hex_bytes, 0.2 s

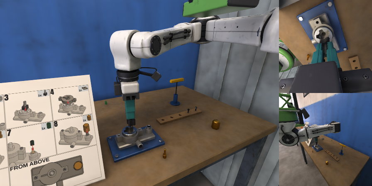R -36 239 408, 0 100 0, -20 0 98, 11. Base. Camera 364, -1 37 93, 100 2 0

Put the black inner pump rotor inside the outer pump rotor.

8297E683E8097FC812FFF800800800
